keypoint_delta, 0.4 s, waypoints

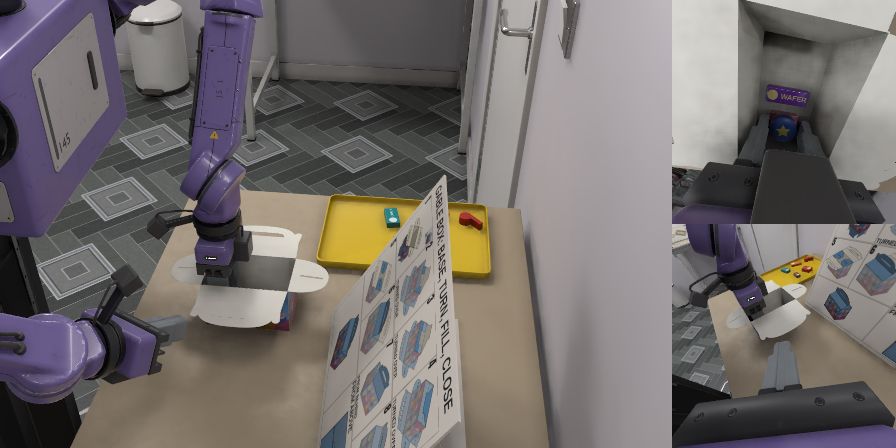R -203 696 724, 46 50 73, 85 0 -53, 0. L -170 804 915, 0 100 0, -13 0 -99, 41. Base. Camera 837, 0 59 81, 100 0 0

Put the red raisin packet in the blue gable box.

R500500500496500503504500498 L504430503500501499501501499
